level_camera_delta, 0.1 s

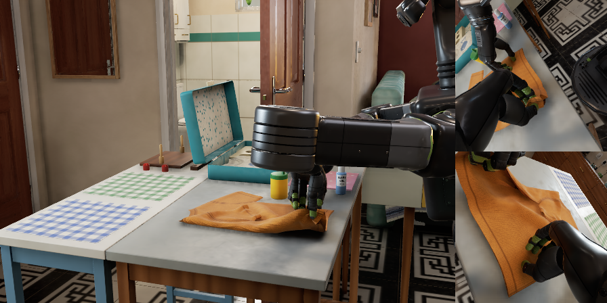R 207 445 1285, -2 100 0, -96 -2 -29, 21, tips 16 29 123, 21 64 125, 4 65 125, -13 60 122, -27 62 109. L 188 391 1098, -5 99 -15, -32 -16 -93, 0, tips 16 -41 122, 20 -56 124, 4 -56 124, -13 -54 122, -28 -56 110. Base. Camera 460, 0 22 98, 100 2 0

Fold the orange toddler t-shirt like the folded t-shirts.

R501503501500500499502t499498500i500500500m500501500r500500500l500501500 L501499503498501501500t500497499i500503499m500500500r500500500l500500500 B500500500
